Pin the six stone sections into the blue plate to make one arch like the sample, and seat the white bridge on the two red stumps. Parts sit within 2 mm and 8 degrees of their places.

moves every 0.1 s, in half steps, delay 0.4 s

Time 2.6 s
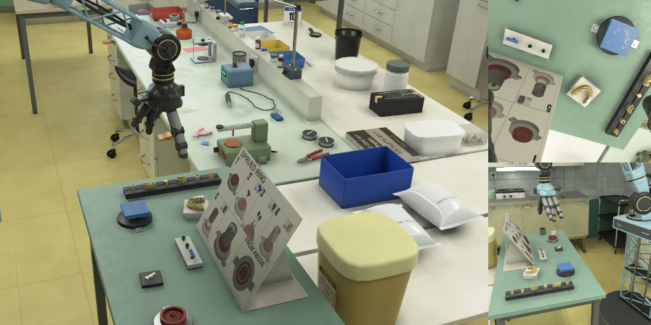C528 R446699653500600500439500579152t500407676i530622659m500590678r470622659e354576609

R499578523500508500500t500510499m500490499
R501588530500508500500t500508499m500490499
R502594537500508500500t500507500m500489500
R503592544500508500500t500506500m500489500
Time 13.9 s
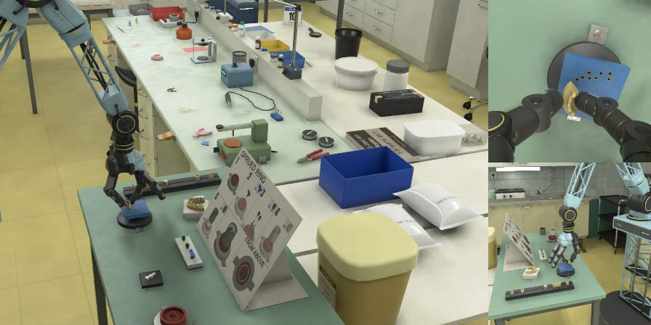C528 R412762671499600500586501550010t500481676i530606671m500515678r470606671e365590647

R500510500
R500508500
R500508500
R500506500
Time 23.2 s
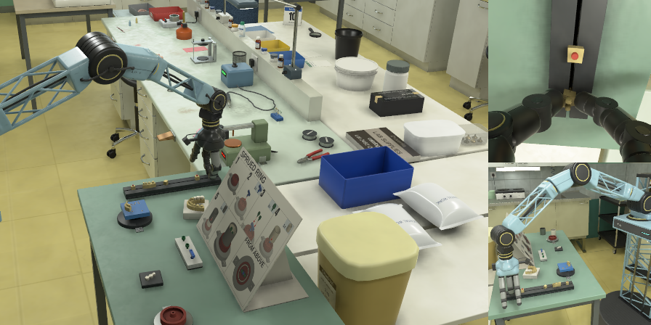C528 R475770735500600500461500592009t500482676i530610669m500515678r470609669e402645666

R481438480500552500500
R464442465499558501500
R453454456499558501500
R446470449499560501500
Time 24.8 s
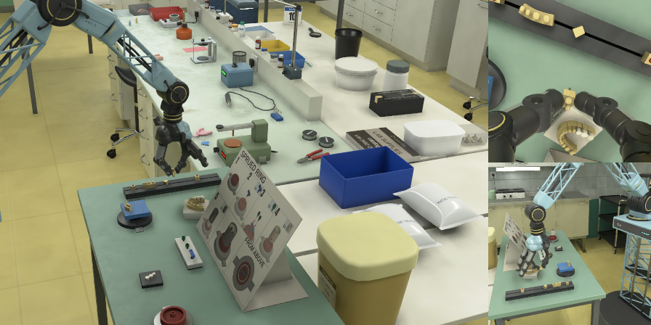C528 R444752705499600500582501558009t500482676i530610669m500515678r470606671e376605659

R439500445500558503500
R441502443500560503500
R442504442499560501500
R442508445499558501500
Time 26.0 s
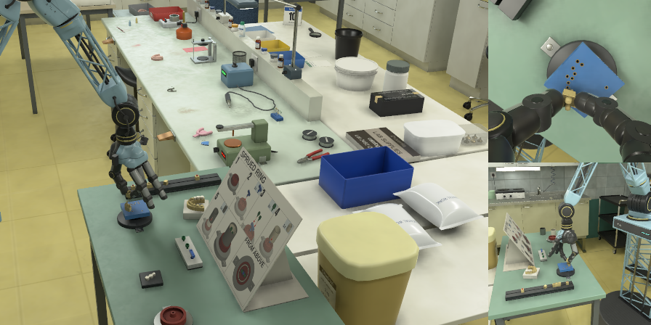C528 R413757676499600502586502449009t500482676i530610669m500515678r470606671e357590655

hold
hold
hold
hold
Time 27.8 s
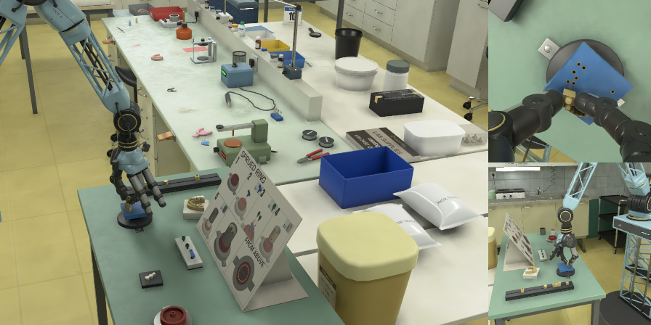C528 R413762676496600501584504447009t500482676i530610669m500515678r470606671e360593659

R500500500
hold
hold
hold
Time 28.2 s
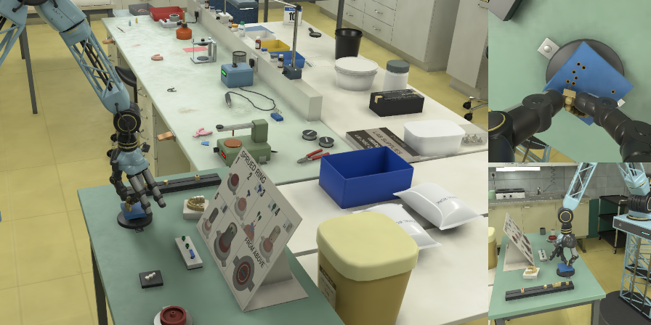C528 R413762676496600501584504447009t500482676i530610669m500515678r470605671e360593659

hold
hold
R500498503499500499500
R499498501497502494500
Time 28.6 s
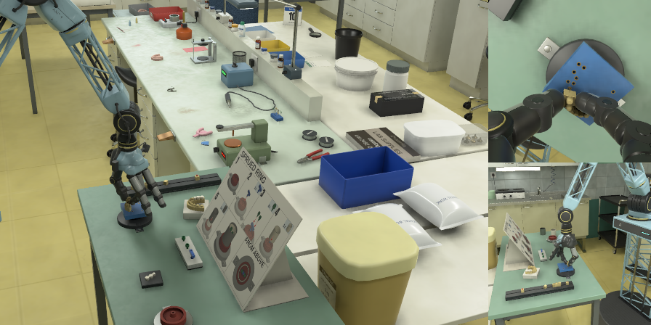C528 R413762676496600501584504447009t500483676i530610669m500515679r470605671e360593659

R497498503495502491500
hold
R500500500
R500502497
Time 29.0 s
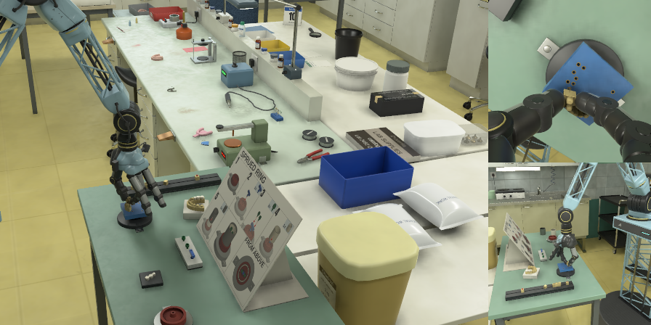C528 R413762676497600501584503446009t500483676i530610669m500515679r470605671e360593659

R499504499
R499506501
R500506500
R500508500501500499500
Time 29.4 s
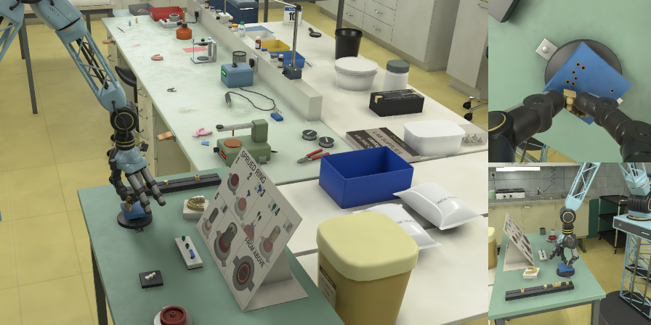C528 R413762676500600498584499446009t500483676i530610669m500515679r470605671e357593662

R499508499504500499500
R499510499506500497500
R500508497
R499506499503500500500
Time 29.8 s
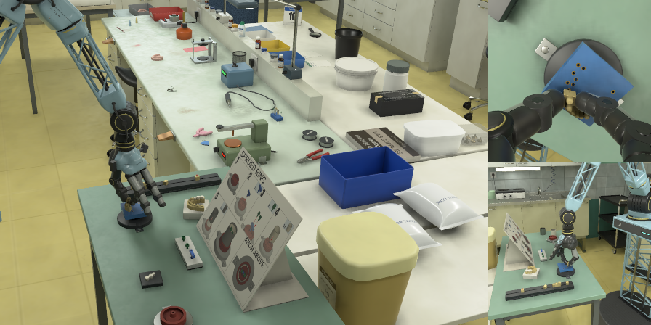C528 R413763676500600498584499446009t500483676i530610669m500515679r470605671e357594662

R500504500
R501504499
R500500500
hold
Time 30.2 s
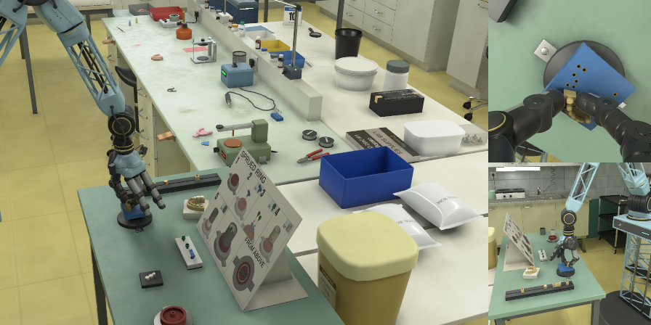C528 R413765676502600501584499446009t500483676i530610669m500516679r470605671e360594661

hold
hold
hold
hold
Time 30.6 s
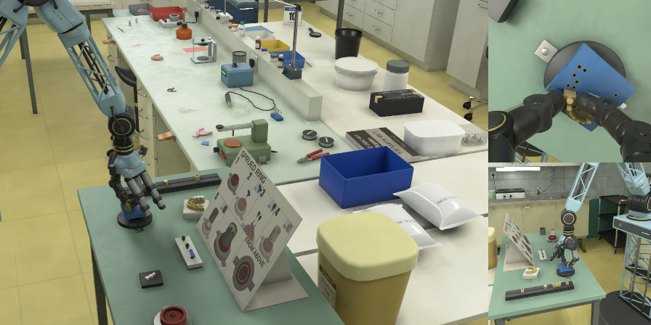C528 R413765676501600502584500446009t500483676i530610669m500516679r470605671e360594660

Rt500502499i500502499m500495499
Rt500501500i500501500m500499500
Rt500499500m500501500
hold
Rt500499500m500501500
Rt500499500m500501500
Rt500495500m500505500
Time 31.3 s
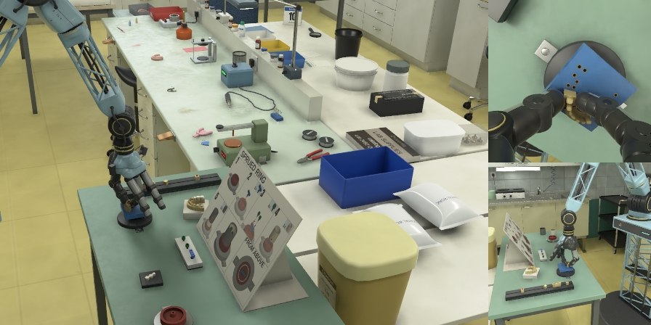C528 R413765676501600502584500446011t500482676i530611668m500517679r470605671e360594660

Rt500493500i500507495m500506500r500509495
Rm500506499r500513492
Rt500494500m500504499r500514490
R501494499i500505496m500501500r500511491
R501480499i500505496m500499500
R504464504500496500500t500501500i500505496m500498500r500505496
R515454519500484500500t500503500i500505496
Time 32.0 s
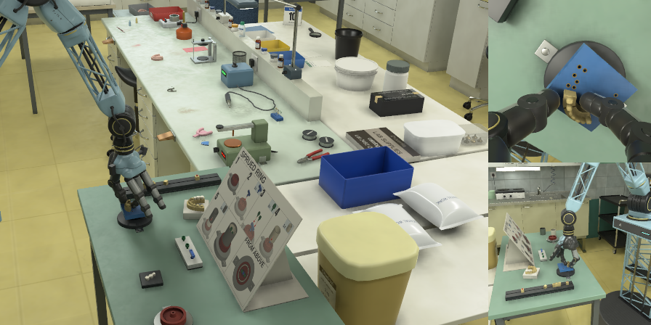C528 R413765676501600502584500446020t500477676i530613667m500521679r470610669e360594660

R533454538500476500500i500505495r500501499
R551468556500472500500i500505496
R565480571499470501500
R570492577499470501500i500503497
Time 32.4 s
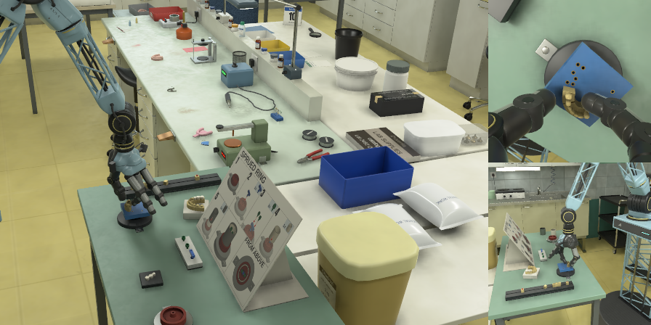C528 R413762676501600502584500446026t500473676i530619662m500523678r470623658e358592659

R572496578500470500500i500504496
R572500575500472500500
R572500575500472500500i500503497
R570500577500472500500
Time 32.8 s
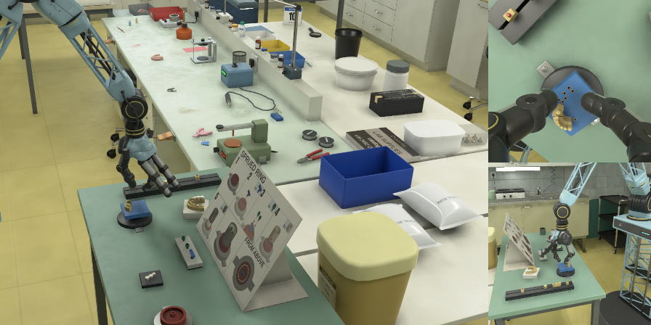C528 R422755686501600502593500463022t500476676i530621660m500522678r470624657e358593660

R570500577501472499500
R569502575501472499500i500503497
R569506575501470499500
R570510577500470500500i500503497
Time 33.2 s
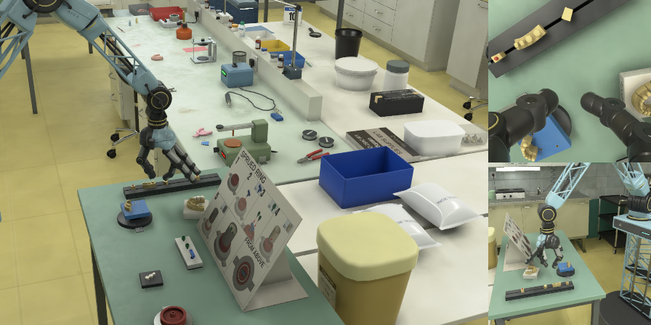C528 R436754702500600501598500482022t500476676i530621661m500522678r470624657e365601666

R566516572500472500500i500503497
R559526562501472499500i500506494
R546534548501472499500
R525536529501472499500
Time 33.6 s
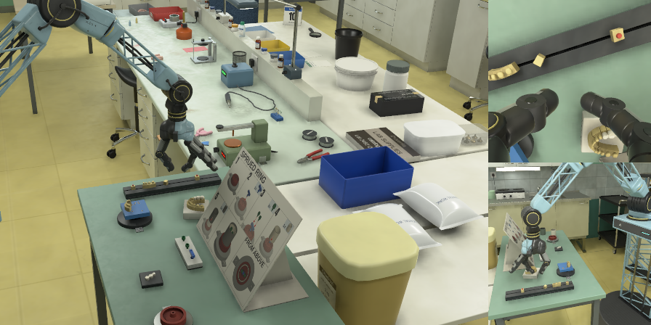C528 R450754717500600500600500503022t500476676i530619662m500522678r470624657e374612672

R511534512500476497500
R503522503501486499500
R500510500501494499500
hold
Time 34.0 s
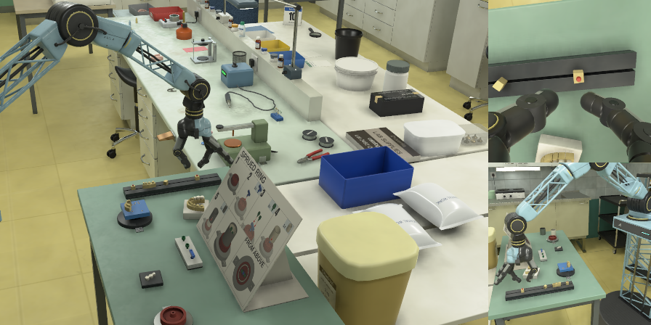C528 R462759730499600500597501523022t500476676i530618663m500522678r470624657e383626676

hold
hold
R500502500
R500506500500498500500
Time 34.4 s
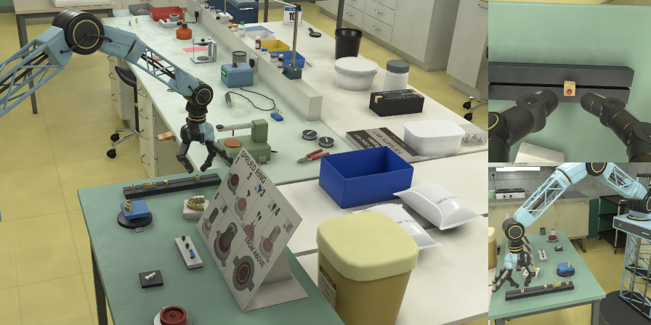C528 R464764731499600500594501534022t500476676i530619662m500522678r470624657e385630677

R500508500500496500500
R501510499
R501510499
R500510500
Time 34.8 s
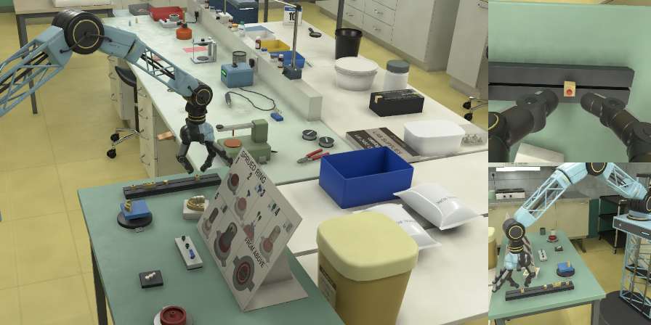C528 R464764731500600500594500534022t500476676i530619662m500522678r470624657e385630677

R499510501
R500510500
R500510500
R500510500
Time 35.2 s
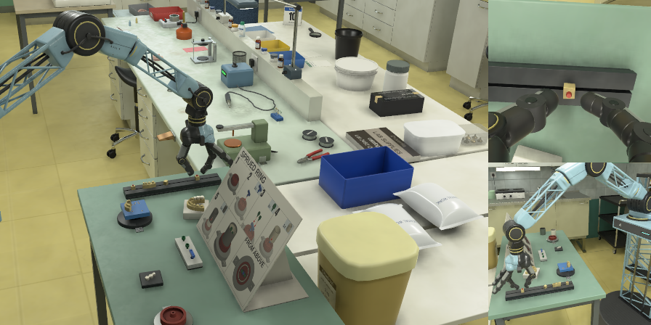C528 R464766731500600500593500536022t500476676i530619662m500522678r470624657e386632677

R500510500
R500508500
hold
R500504500
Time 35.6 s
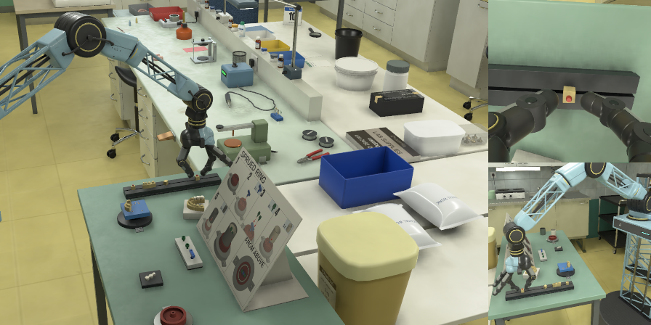C528 R464768731500600500593500536022t500476676i530619662m500522678r470624657e386633678

hold
R500504500
R500504500
R499504499
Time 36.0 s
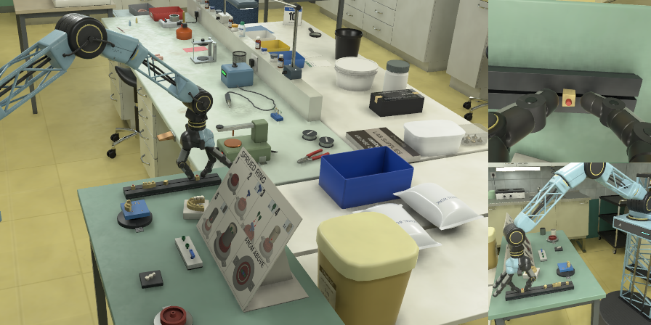C528 R464770731500600500593500536022t500476676i530619662m500522678r470624657e387634678

R500504500
R500500500
hold
hold
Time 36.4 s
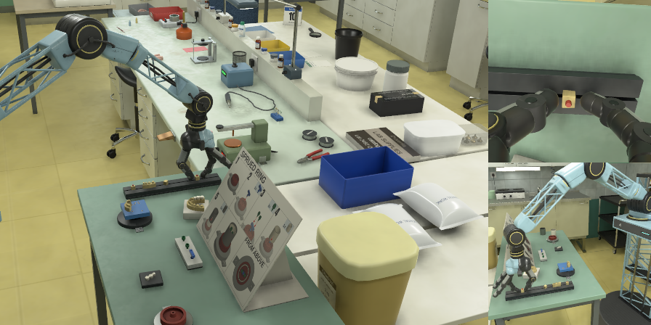C528 R464771732500600500593500536022t500476676i530619662m500522678r470624657e387634678

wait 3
Rt500502500m500498500
R500500497t500505500m500495500
hold
Rt500505500m500495500
Rt500505500m500495500
Rt500505500m500495500
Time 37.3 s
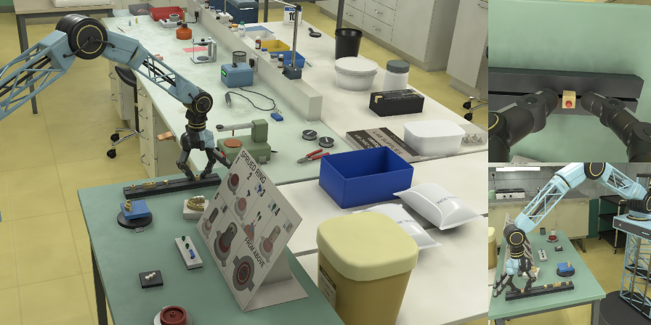C528 R464771732500600500593500536022t500476676i530619662m500521678r470624657e387634678

Rt500501499m500497499
R500500500t500503498i500502498m500494497r500494505
Ri500499501r500493506
Rt500505499i500498502m500493498r500492506
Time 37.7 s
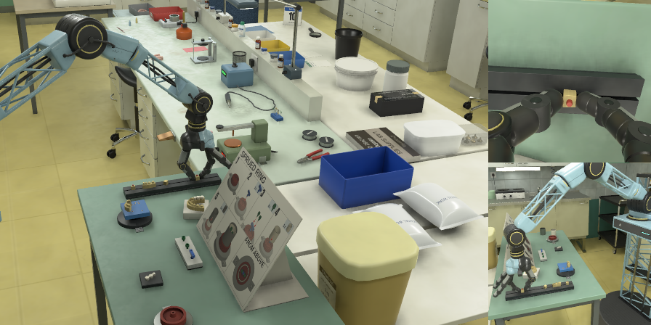C528 R464771731500600500593500536012t500481676i530619662m500516678r470624657e387634678

Rt500505499i500498501r500492506
R500496500i500498501r500492506
R500490500i500498501r500493505
R500480500500506500500i500494504m500493497r500492505
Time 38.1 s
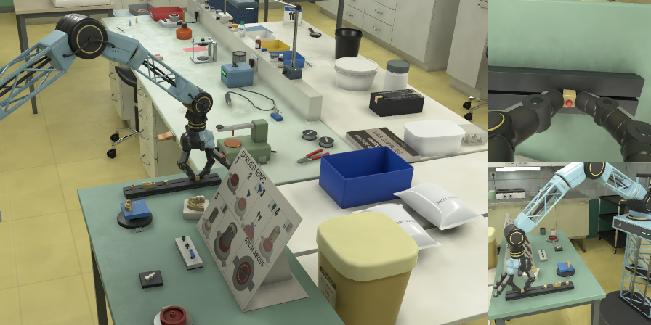C528 R464771731500600500593500536010t500482676i530617664m500515678r470620661e387634678

R500470500500516500500
R494456494500530500500i500494504
R486442483500542500500
R470438465500550500500i500497502
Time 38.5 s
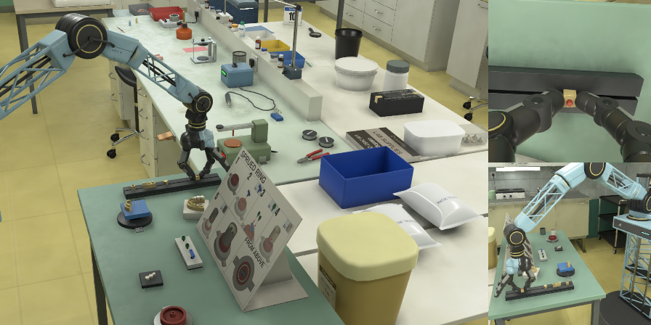C528 R464770731500600500593500536010t500482676i530614665m500516678r470611667e387633678

R452444444500552500500
R437458428499552501500
R431472419499552501500
R429486416497552500500
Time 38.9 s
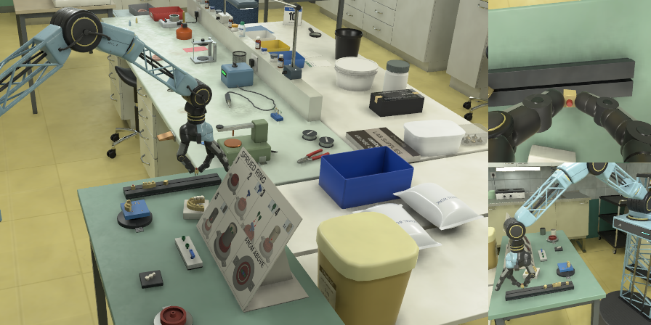C528 R463762730500600500598500518010t500482676i530608670m500515678r470606671e383628677

R426496416499552501500
R426498416499550501500
R427500415499550501500
R429502416499552501500
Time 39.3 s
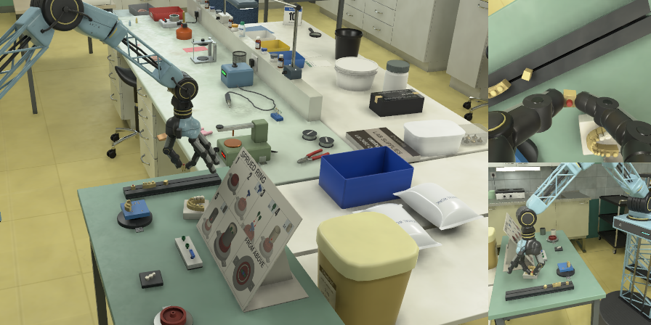C528 R451753717500600501598500481010t500482676i530606671m500515678r470606671e372612673

R427506418499552501500
R433512421499552501500
R441518432499550501500
R456524451499546501500
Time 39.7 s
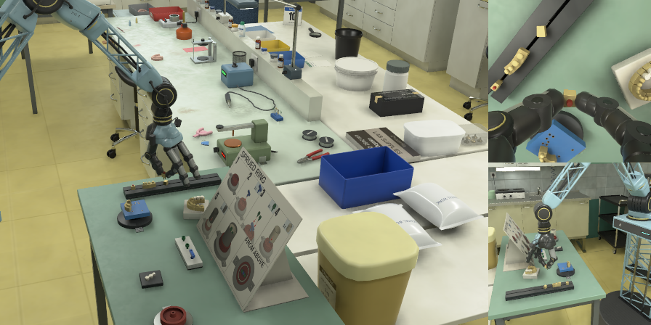C528 R437752700500600500585500448010t500482676i530606671m500515678r470606671e362601669

R475530471497538500500
R488530487499526501500
R496524496
R500512497499502501500
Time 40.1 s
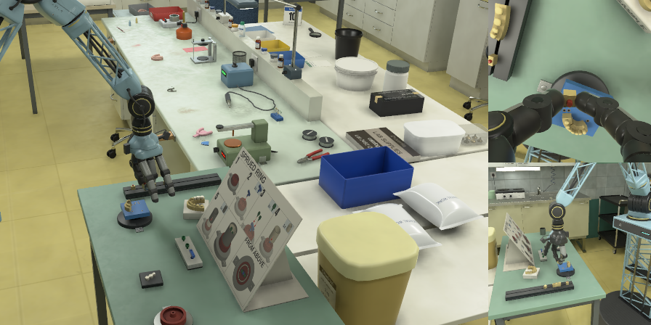C528 R423755685500600501561500421010t500482676i530606671m500515678r470606671e355594665

R500506500
hold
hold
hold
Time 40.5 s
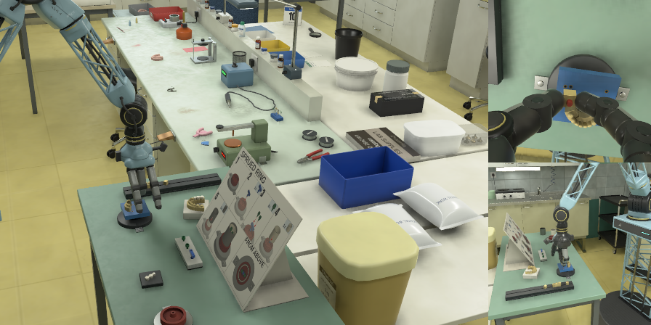C528 R420760681500600500544500410010t500482676i530606671m500515678r470606671e356596667

hold
hold
R500500500
R500502503
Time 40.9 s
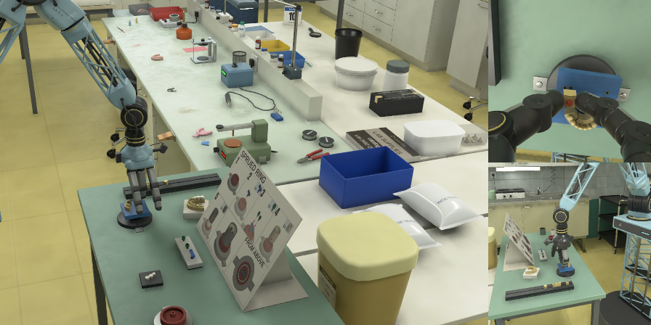C528 R420761681499600499545500410010t500482676i530606671m500515678r470606671e356597668

R500504506499500499500
R498508504
R499508501
R500506497
R501504499
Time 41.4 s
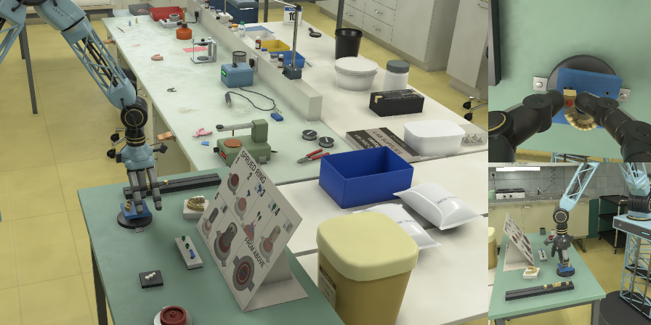C528 R420761681499600499545500410010t500482676i530606671m500515678r470606671e356597668

R500504500
R500506500
R500508500
R500510500
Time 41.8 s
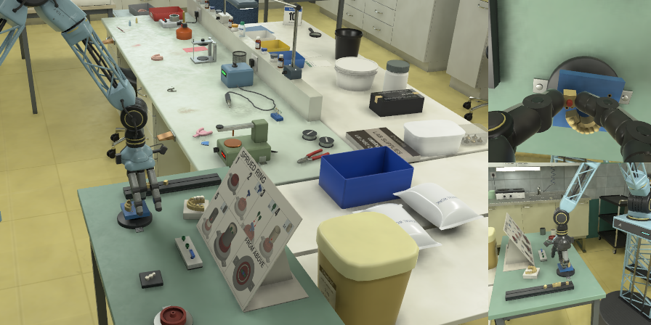C528 R420763681500600499545499410010t500482676i530606671m500515678r470606671e356598670

R500510500
R500508500
R500506500
R500504500
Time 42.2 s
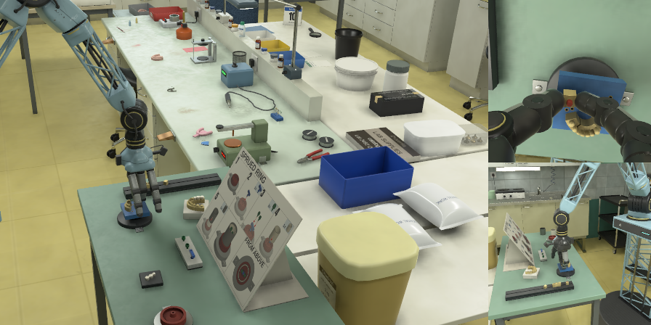C528 R420764681500600499545499410010t500482676i530606671m500515678r470606671e357598670

R500504500
R500500500
hold
hold
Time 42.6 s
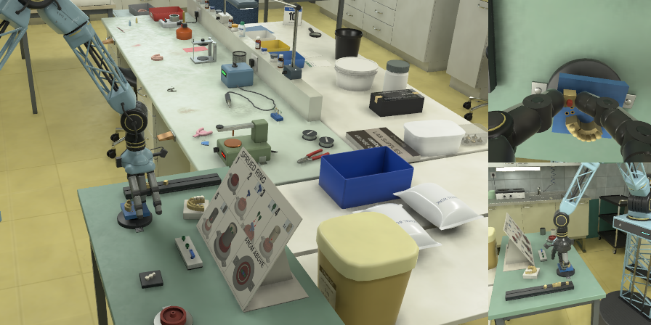C528 R420765681500600499545499410010t500482676i530606671m500515678r470606671e358599670

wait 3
Rt500503499m500496499
Rt500501500m500499500
Rt500499500m500501500
hold
Rt500499500m500501500
Rt500498500
Rt500496500m500504500
Rt500495500m500505500
Rt500497500m500506500
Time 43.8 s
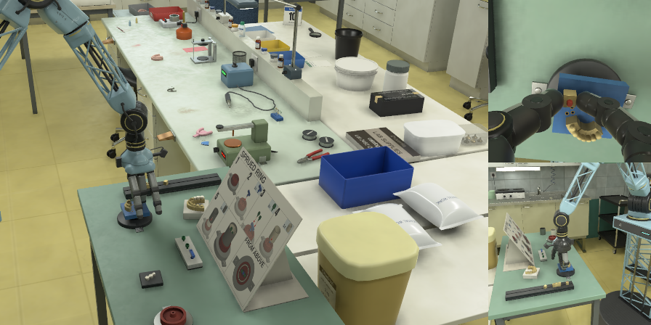C528 R420765681500600499545499410013t500481676i530606671m500517678r470606671e358600670

hold
R500494500
R500482500m500499500
R501466504500502500500i500506496r500506496
R509454519500512500500i500512492r500512492
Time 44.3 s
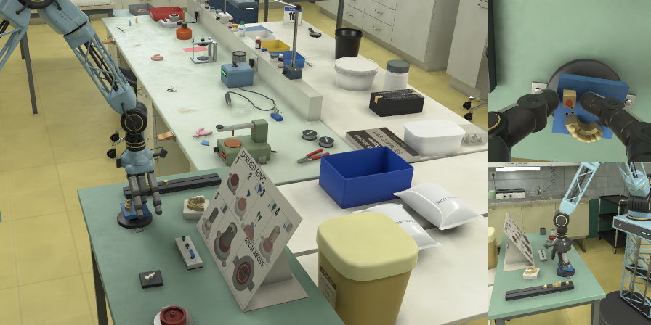C528 R420765681500600499545499410022t500477676i530606671m500522678r470606671e358600670

R519452540500526500500i500514490r500513491
R531462567500540500500i500511491r500511492
R536480584500548500500i500506494r500508494
R543492594500552500500i500505496r500506495
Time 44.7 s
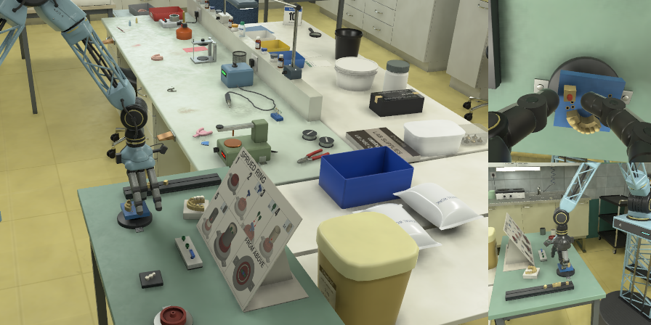C528 R420761682500600499544499410022t500477676i530609669m500522678r470608669e356598670

R543500594501552499500
R543506594501552499500
R540514589501552499500i500505496
R535526577501552499500
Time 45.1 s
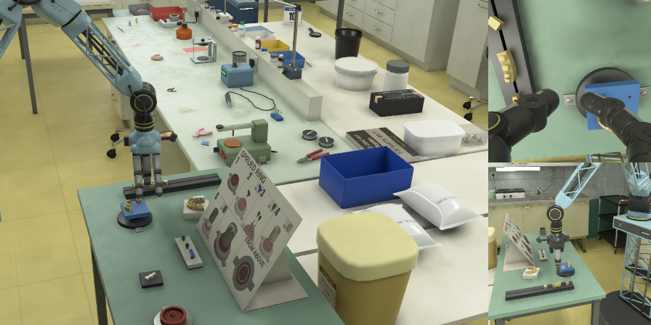C528 R426754695499600499516499401021t500477676i530619662m500521678r470623659e350599676

R527536560501548499500i500502498
R516540534501540499500
R508536517501530499500
R503524503
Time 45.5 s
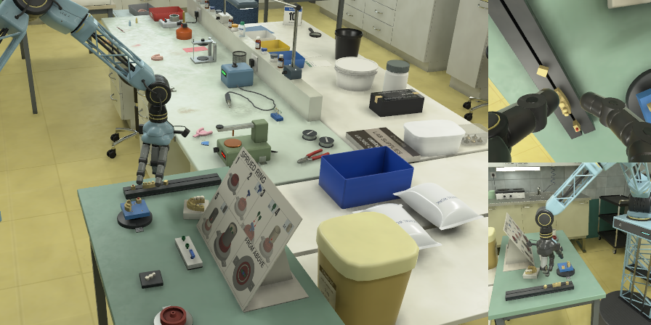C528 R434756714499600499480499402021t500477676i530623658m500521678r470624657e350611689

R501510499
R500504497501500499500
hold
hold
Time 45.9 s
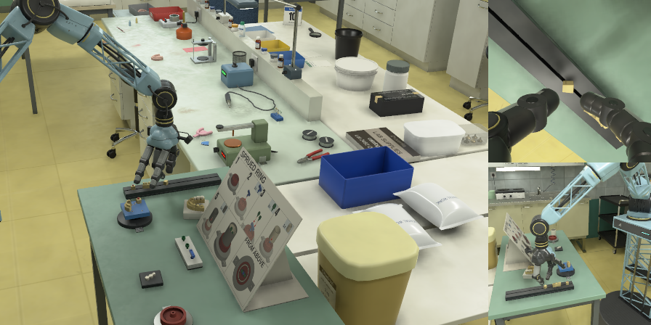C528 R437763721499600499455499411021t500477676i530625657m500521678r470624657e351622697

hold
R500500500
R500502503
R498506504500498500500
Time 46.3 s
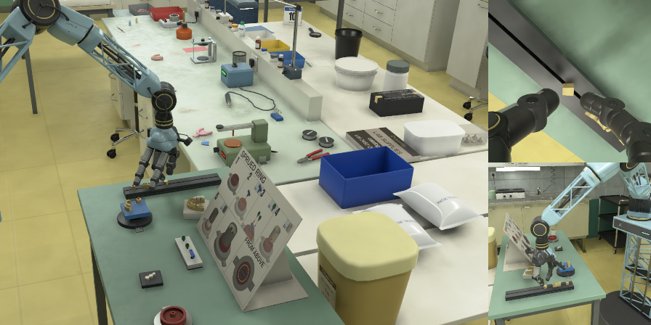C528 R437764721500600500454500411021t500477676i530625657m500521678r470624657e351622697

R498510504
R499512501
R500512500
R500510500
R500510500
R500512500
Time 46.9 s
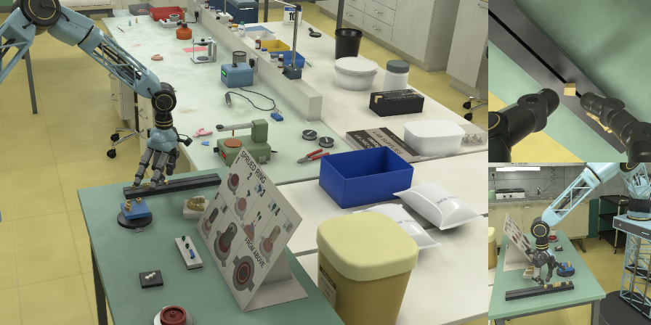C528 R437765721500600500455500411021t500477676i530625657m500521678r470624657e351623698

R500512500
R500510500
R499508499
R500506497
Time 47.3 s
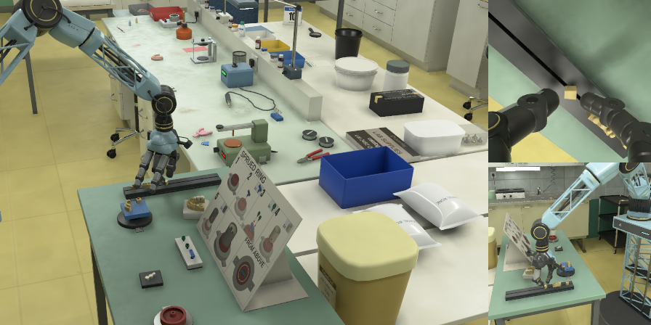C528 R437768721500600500455500411021t500477676i530625657m500521678r470624657e352624698

R501504499
R500502500
R500504500
R500504500
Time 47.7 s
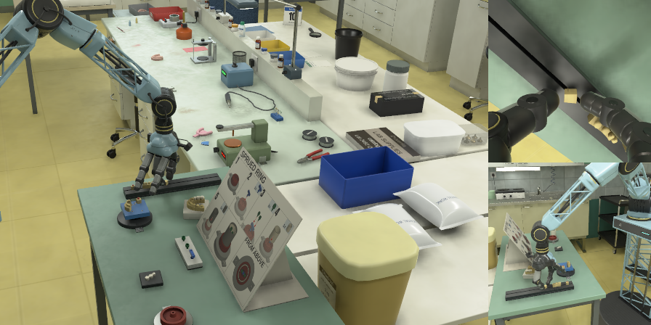C528 R437770721500600500455500411021t500477676i530625657m500521678r470624657e353625699

R500504500
R500500500
Rt500499500
hold
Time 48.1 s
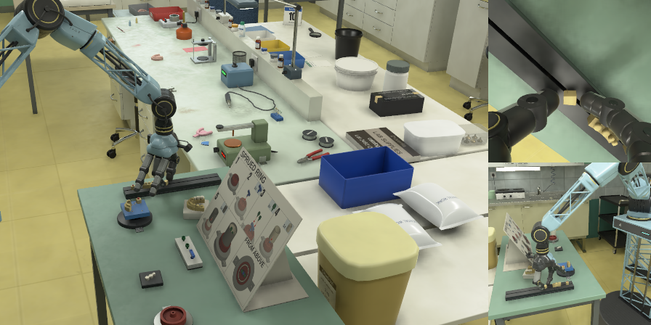C528 R437771721500600500455500411021t500477676i530625657m500521678r470624657e353626699

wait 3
Rt500502500m500498500
R500498497t500505500m500495500
Rm500495500
Rt500505500m500495500
R500500500t500505500m500495500
Rt500501500m500498500
Rt500503499i500498501m500495498r500498502
